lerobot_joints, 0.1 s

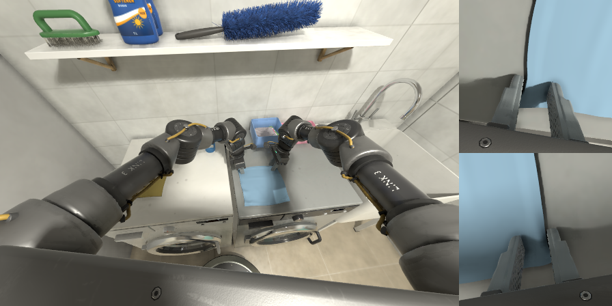R joints 79 5 -132 37 -49 37 35, 632 -184 316, -11 19 -98, 98 20 -8, 27. L joints 74 -9 -113 37 -56 14 65, 596 -18 316, -2 -22 -98, -98 -20 6, 28. Torso joints 864. Base. Head 5 50. Camera 127 7 1005, 64 6 -77, 9 -100 0
{"right_j1.pos": 78.9, "right_j2.pos": 5.3, "right_j3.pos": -131.6, "right_j4.pos": 37.3, "right_j5.pos": -48.8, "right_j6.pos": 36.7, "right_j7.pos": 35.2, "right_grip.pos": 24, "left_j1.pos": 74.4, "left_j2.pos": -9.3, "left_j3.pos": -112.6, "left_j4.pos": 37.4, "left_j5.pos": -56.3, "left_j6.pos": 14.4, "left_j7.pos": 64.9, "left_grip.pos": 25, "t1.pos": 863.6, "forward.pos": 0.0, "left.pos": 0.0, "turn_left.pos": 0.0, "pan.pos": 5.1, "tilt.pos": 49.9}

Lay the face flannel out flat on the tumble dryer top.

{"right_j1.pos": 79.0, "right_j2.pos": 5.9, "right_j3.pos": -130.8, "right_j4.pos": 38.6, "right_j5.pos": -48.9, "right_j6.pos": 35.5, "right_j7.pos": 35.4, "right_grip.pos": 23, "left_j1.pos": 74.3, "left_j2.pos": -9.3, "left_j3.pos": -112.4, "left_j4.pos": 37.7, "left_j5.pos": -56.5, "left_j6.pos": 14.3, "left_j7.pos": 65.0, "left_grip.pos": 24, "t1.pos": 863.6, "forward.pos": 0.0, "left.pos": 0.0, "turn_left.pos": 0.0, "pan.pos": 5.1, "tilt.pos": 49.9}
